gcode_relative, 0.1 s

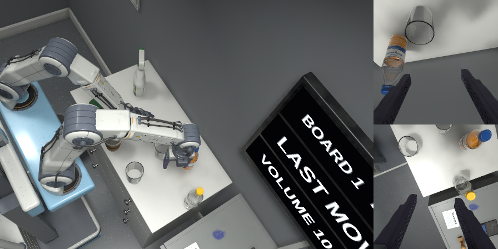R 624 -365 1216, 0 0 -100, 89 -45 -1, 60. L 693 -148 1070, 58 -8 -81, 12 99 0, 80. Camera 269 -610 2326, 38 28 -88, 82 -54 18

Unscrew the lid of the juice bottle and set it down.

T1 G91 G1 X6.1 Y-3.5 Z-4.8 A0.0 B0.0 C-7.7 S57.0
T2 G91 G1 X5.6 Y-19.6 Z-12.0 A-0.4 B-2.5 C-0.6 S80.0
